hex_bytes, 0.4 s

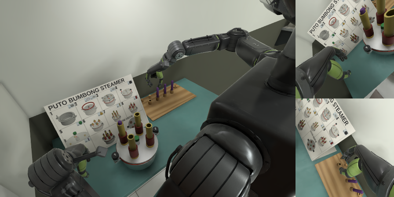R 13 447 684, 0 100 -1, -93 0 38, 30, tips 15 24 124, 24 69 125, 6 69 126, -10 40 66, -21 39 59. L -245 497 260, 0 100 0, 35 0 -94, 41, tips 15 -19 124, 23 -75 125, 6 -75 125, -10 -40 66, -22 -39 60. Base. Camera 1470, -4 62 78, 100 6 0

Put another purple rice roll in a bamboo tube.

4AA8309608067F8887AF18008008008008008008008008008008008008008008008047FF7FE800800800933800800800800800800800800800800800800800800800800800800
